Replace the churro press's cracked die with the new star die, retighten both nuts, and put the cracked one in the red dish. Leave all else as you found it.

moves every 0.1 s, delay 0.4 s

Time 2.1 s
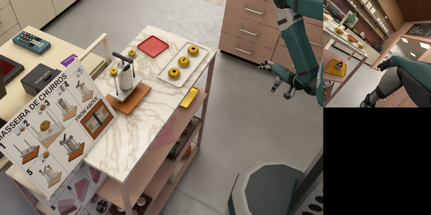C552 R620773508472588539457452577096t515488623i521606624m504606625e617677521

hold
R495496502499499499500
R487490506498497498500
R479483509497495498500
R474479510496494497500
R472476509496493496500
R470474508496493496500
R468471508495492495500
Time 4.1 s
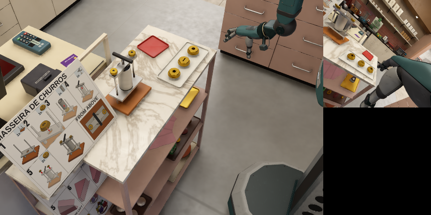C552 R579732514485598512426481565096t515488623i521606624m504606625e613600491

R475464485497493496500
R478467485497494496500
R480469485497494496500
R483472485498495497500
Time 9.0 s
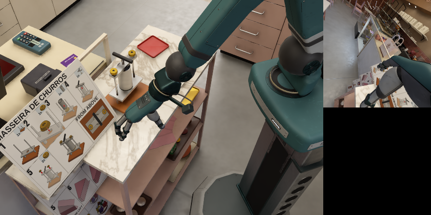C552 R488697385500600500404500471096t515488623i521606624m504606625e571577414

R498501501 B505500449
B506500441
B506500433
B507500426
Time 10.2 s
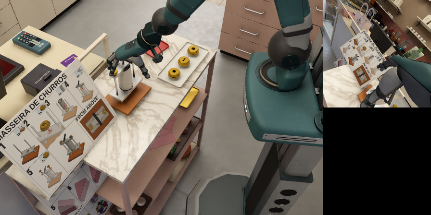C552 R476696445499600500402499517096t515488623i521606624m504606625e563577432

B506500438
B505500447
B504500457
R500500499 B503500467
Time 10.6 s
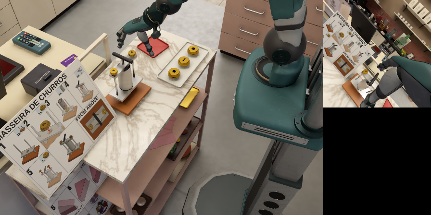C552 R481696474500600500408499539096t515488623i521606624m504606625e563577443

B502500477
B501500489
R500499499
hold
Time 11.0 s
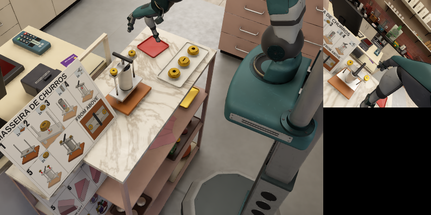C552 R487696492500600500414499552096t515488623i521606624m504606625e563577450

hold
hold
hold
hold
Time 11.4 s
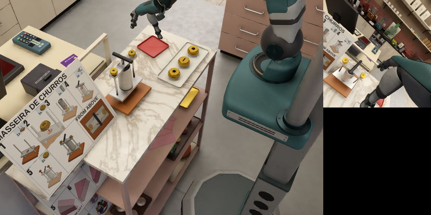C552 R489696495499600500416499554096t515488623i521606624m504606625e564577452

Ri498500500m500487500
Ri496500500m500461491
Ri495500500m501443468
Rm502453453
Ri498500500m502476459
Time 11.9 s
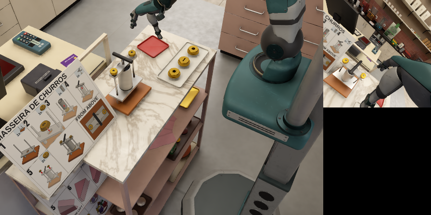C552 R488696495499600500416499554096t515488623i521606624m504606625e564577451

hold
hold
hold
R499506507498504501500t500504501i499496501
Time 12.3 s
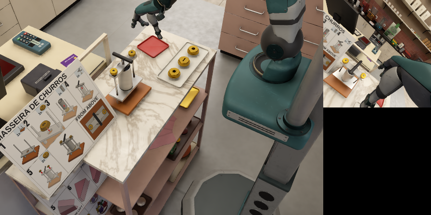C552 R488696495499600500416499554072t515488623i516604624m505546588e564577451

R499507508
R499505505t500504501
hold
hold
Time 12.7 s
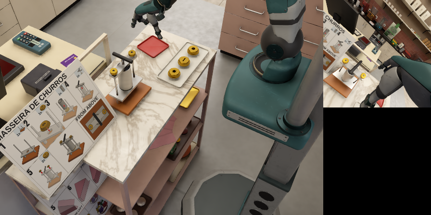C552 R488696495499600500416499554072t515488623i516605624m506544575e564577451

hold
R500500501
R500500502
hold
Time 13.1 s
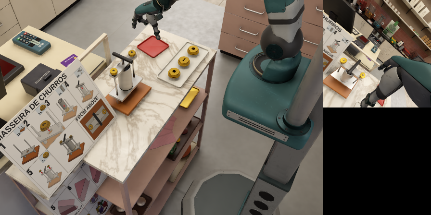C552 R488698497499600499418500557065t515492624i515601625m506544575e562578453

hold
hold
R494508502t500506502i500493502m500500499
R488516503500499500500t500522503i501477503m500500497
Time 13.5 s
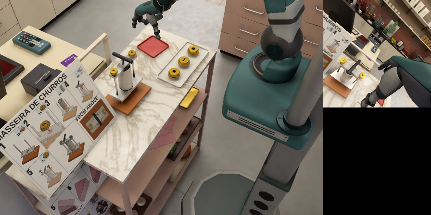C552 R488698497499600499418500557065t515492624i515601625m506544575e562578453

R483523504500498500500t500510500i500495500m500500499
R481526504501497500500t500506498i500496498m500500501
R481527504501497500500t500499498i500500498
R482527504501497500500t500506499i500493499m500500501
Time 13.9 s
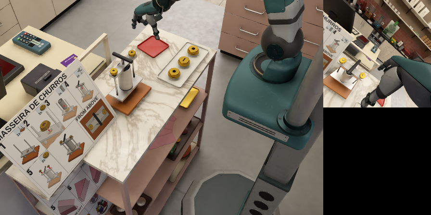C552 R487700498499600499418500557061t515495625i515598626m506544574e561579454

R483524503i500494500
R486520503500498500500t501526497i502476497m500500497
R492511502t500503500i500496500m500499500
Rt501520497i502479497m500500499
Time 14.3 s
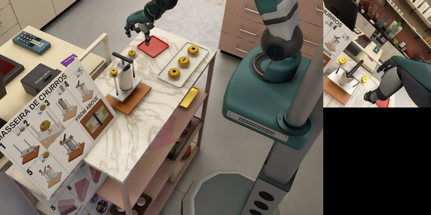C552 R479710500499600500416500554045t515506625i515588625m506544574e550585460

R500500499t499491501i499509501m500500501
hold
Rm500500501
hold
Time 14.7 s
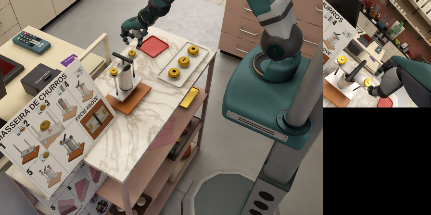C552 R474717501500600500415500552022t516521624i516573625m506543573e543591464

hold
R501501501498503501500
R501502501496507503500
R501503502494510504500
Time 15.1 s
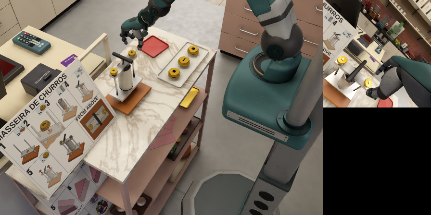C552 R474717500500600500415500552032t515515625i515579625m506544574e543591464

R501503502493512505500
R501503503493513505500
R501503503492514506500
R501504502492514507500
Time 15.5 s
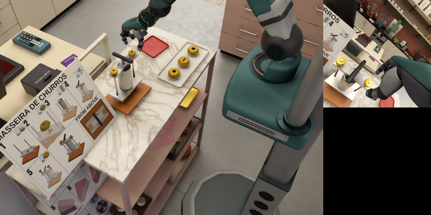C552 R475718501497600496418500557033t515514625i515580625m506543574e542591464

R501505502492515508500
R501505502493515509500
R501505502493515509500
R501505502493514510500
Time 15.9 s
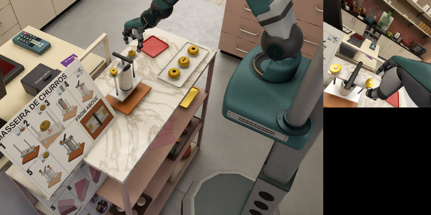C552 R474719501488598487430501572033t515514625i515580625m506543574e542592465

R501505502493514510500
R502505502494513510500
R502505502495512510500
R502505501495511511500
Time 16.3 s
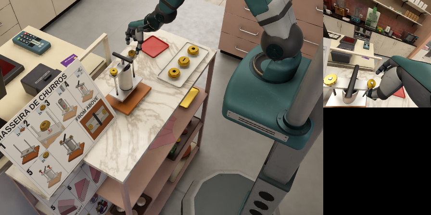C552 R474721502472594481447502585033t515514625i515580625m506543574e541593467

R502506500496510511500
R502506500496509510500
R501505501496508509500
R501505501497507509500
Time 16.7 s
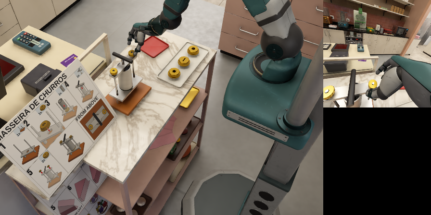C552 R474723502455587480462502593033t515514625i515580625m506543574e539596469

R501504501498506508500
R501504500498505507500
R500503500498504506500
R500502500499502504500
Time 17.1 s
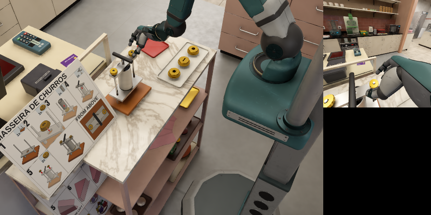C552 R474724502441579481474504596033t515514625i515580625m506543574e537599471

hold
hold
hold
hold
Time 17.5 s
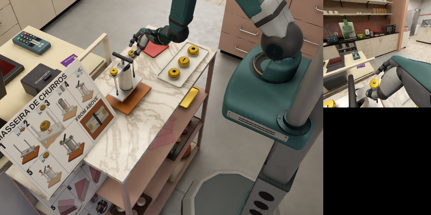C552 R474726503433572483480504598033t515514625i515580625m506543574e534603473

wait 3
R500502500t501501500i500499500
R500505500t501503500
R500508501t500509499i500493499m500500499
R500509501t500503500i500497500m499500500
R500508501t500509499i500491499m500500499
R501507500500500500500t500498500i500501500m500500501
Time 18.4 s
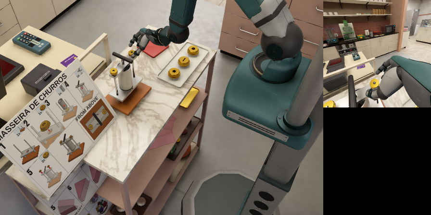C552 R474726503433572483480504598033t515514625i515580625m506543574e534603473

R501504500
Ri500504501m500500501
hold
Rt500505500i500496500
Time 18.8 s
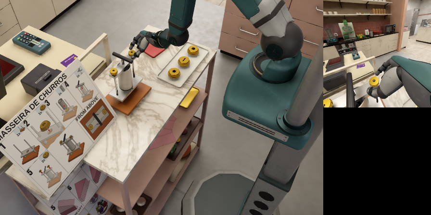C552 R474729503433572483480504598024t515520624i515575625m506543574e532606474

hold
Ri500495500
Rt500504500i500496500
Rt500503500i500496500
Rt500503500i500495500
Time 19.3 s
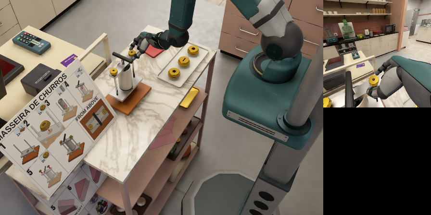C552 R474730503433572483480504598026t515518624i515576626m506543575e531607475

Rt500498500i500495500
Rt500498500i500495500
Rt499500500i499500500
Rt501511498i501490497m500500498
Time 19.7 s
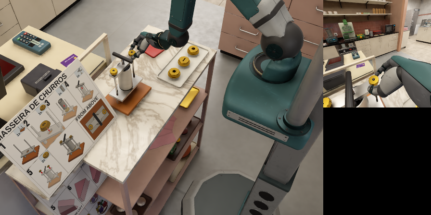C552 R474730503433572483480504598018t515524624i516570625m506543574e531607475

Rt501520495i502482494m500500497
Rt501516496i502485495m500500497
Rt501516496i502484495m500500497
Rt502517496i503483495m500500497
Rm500500497
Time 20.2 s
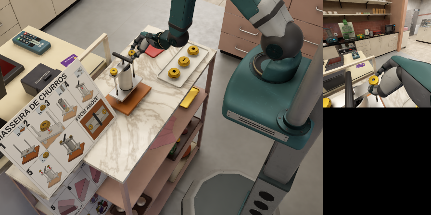C552 R474730503433572483480504598015t515525624i515566625m506543574e531607475

Rt502519495i503481494m500500497
Rt502520494i503479493m500500497
R499500500500499499500i503478492m500500497
R499500500501498497500t502521494m500500497
R498499500501497495500t502524493i503475491m500500497
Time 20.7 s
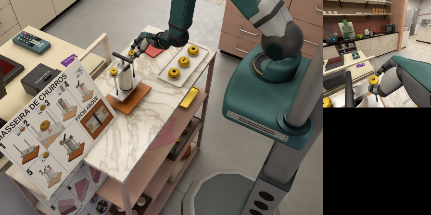C552 R474730503433572483480504598014t515526624i516566625m506544569e531607475

R498499500501496494500t503525492i504474490
R498500500502495493500t503527491i505472489m500501498
R498500501502494492500
R497499500502494492500
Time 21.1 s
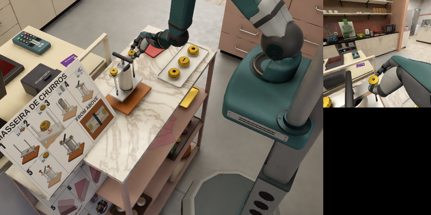C552 R474730503434573483479504598013t515526624i516566625m506544566e532606475

R497499500503493491500
R497499500503492491500
R497499500504491490500
R497499499504490490500
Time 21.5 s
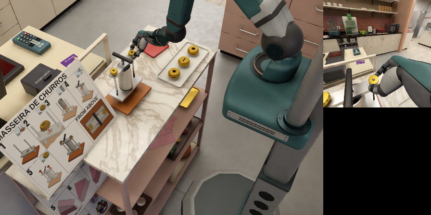C552 R474730503443580481473504596013t515527624i516565625m506544563e533604473

R497499499504489490500
R497499499505488490500
R498499499506487490500
R497499499506486490500
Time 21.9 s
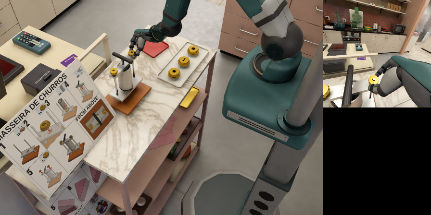C552 R474730503456587479463503593013t516527624i515565625m506545563e535602472

R497499499506486490500
R497500499507485491500
R497500498507484491500
R497499497508483491500t497527490i504476490
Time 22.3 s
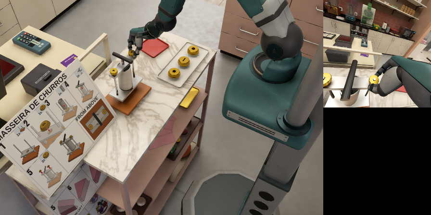C552 R473730503472594480449503586012t517527624i516564625m506545563e535600471

R497499497508483492500
R497499497509483493500
R497499497509483494500t493526490
R497499496509483494500
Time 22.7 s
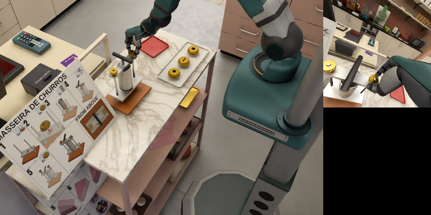C552 R473730503489598485433503574012t520527624i515563625m506545563e535600470

R497499496508484495500
R498500496508485495500t490525491
R498500496508485496500
R498500496508486497500t489525490
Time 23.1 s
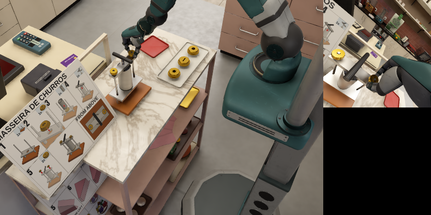C552 R473730503501600496417503556011t523528624i515563625m506545563e535600469

R499500496507488497500
R499500497507489498500t490525490i505474489
R499500498506490498500
R500500500504493499500
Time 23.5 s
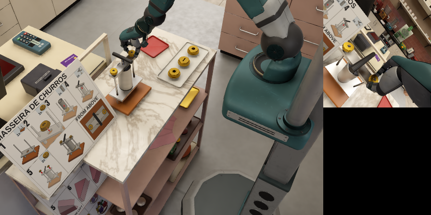C552 R473730503507599509408503538011t523528624i515564625m506545563e535599468

Rt500526491
hold
hold
Rt500514496i502487496
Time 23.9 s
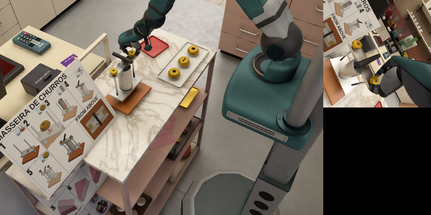C552 R472730502508598520403503523012t513527624i515564625m506545563e534599467

Rt500501500i499500500
Rt500498500i500502500
Rt500496500i500504500
R501500501500500500500t501491499i500509500m500500502
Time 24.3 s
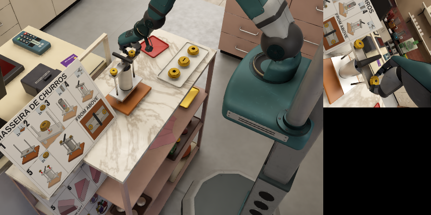C552 R472730502508597522402503521012t512527624i516563624m506545563e534600467

Rt502492500i500511500m500499506
Rt503495500i500507500
Rt502499501i500503501m500500506
R500500501499502500500m500500506
R500500501497505501500m500500505
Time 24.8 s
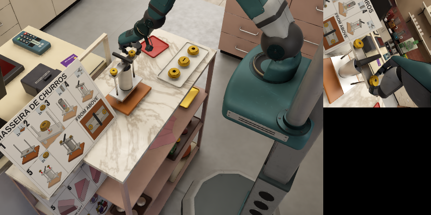C552 R472730502508597522402503521019t512522624i515568625m506545563e534599467

R500500501495508501500
R500500501493509502500
R500499501493511502500m500500501
R501499501492512503500
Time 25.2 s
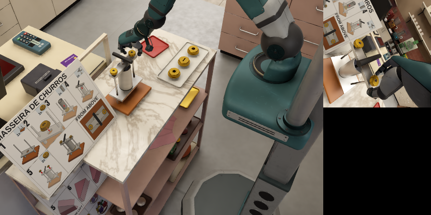C552 R473730502508597521402503521027t514517624i515576626m506544571e534599467

R501500502492513503500
R501500502492514504500
R501500502491515505500
R502500502491516505500
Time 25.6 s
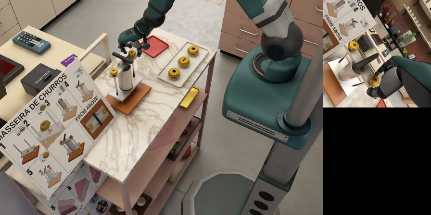C552 R472730502508599512406503533027t515518625i515576626m506544574e534600468

R502500502491516506500
R502500502492517507500
R502500502492517508500
R502500502492516508500
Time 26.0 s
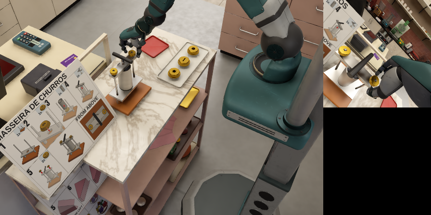C552 R472730503503600499414503551027t515518625i515576626m506544574e535600469

R503501501492516508500
R503501501493516509500
R502501501493515510500
R502501501494514510500
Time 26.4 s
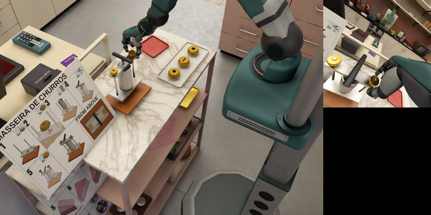C552 R473730503492599487428503569027t515518625i515576626m506544574e535600470

R502500501494513510500
R503500501495512510500
R503501501495511510500
R503501500496510510500
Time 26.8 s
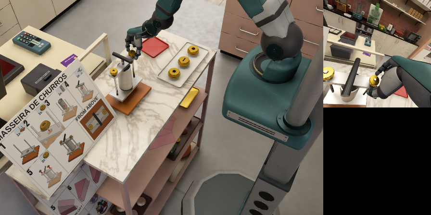C552 R473730503476595480445503583027t515518625i515576626m506544574e535600471

R502501500496509509500
R501501500496508509500
R502502500497507509500
R502501500498507509500
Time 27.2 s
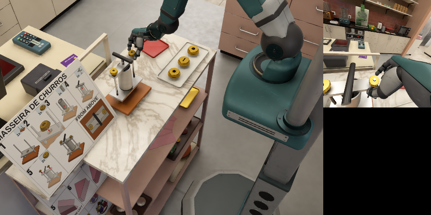C552 R473730503460589479460503592027t515518625i515576626m506544574e535601472

R502501500498506508500
R501501500498505508500
R501501500498504507500
R501501500499504506500
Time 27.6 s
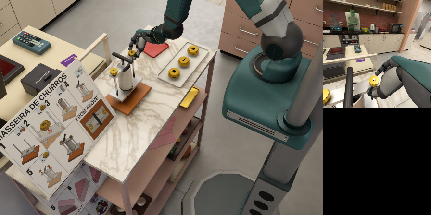C552 R473730503446582480471504596027t515518625i515576626m506544574e534603473

R501501500499503505500
hold
hold
hold
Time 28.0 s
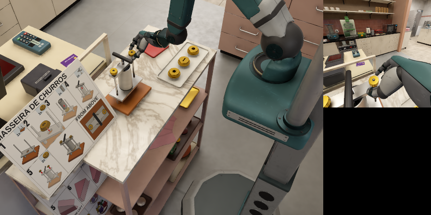C552 R474730503436575482478504597027t515518625i515576626m506544574e532606474

Rt501506500i500494500
hold
Ri500494500
Rt500505500i500493500
Rt500500499i500494500
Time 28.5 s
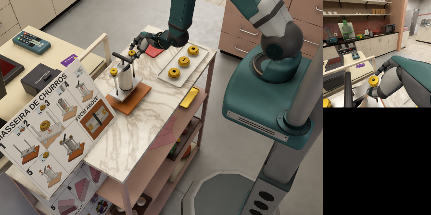C552 R474730503432572483480504598027t515518625i515576626m506544574e531607475

Rt500499500i500493500
Rt500501499i500497499
Rt500512498i501488497m500500499
R500500499t502522495i503480493m500500497
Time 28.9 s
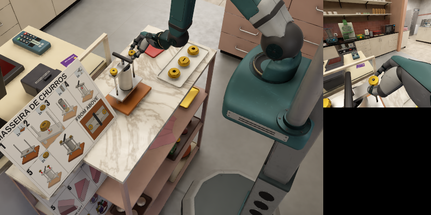C552 R474730503432572483480504598018t515523625i515569626m506544574e531607475

Rt502523494i504479492
Rt501514497i502486496m500500497
Rt501515496i502484494m500500497
Rt501518495i502481493m500500497
Rt501513497i502486496m500500497
